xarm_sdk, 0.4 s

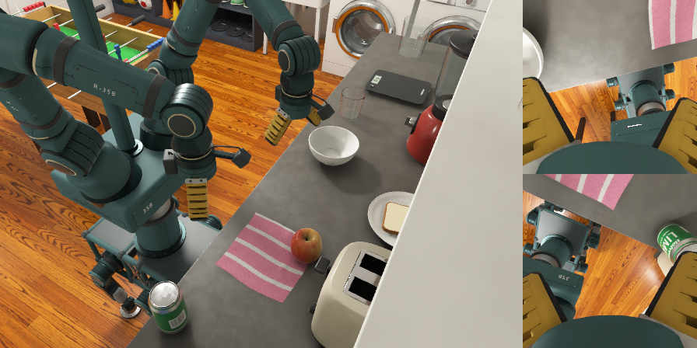R 443 -176 246, 0 0 -100, 55 -84 0, 87. L 507 99 233, 0 0 -100, -42 -91 0, 87. Camera 794 -549 800, -35 61 -71, 87 50 0
right.set_servo_cartesian([443.5, -175.7, 246.1, -179.8, -0.1, 33.2])
right.set_gripper_position(848)
left.set_servo_cartesian([506.5, 99.1, 232.8, -180.0, 0.1, -24.7])
left.set_gripper_position(848)

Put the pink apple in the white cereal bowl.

right.set_servo_cartesian([436.7, -226.4, 207.7, -179.8, -0.1, 49.9])
left.set_servo_cartesian([557.5, 36.9, 177.9, -179.9, -0.1, -38.4])
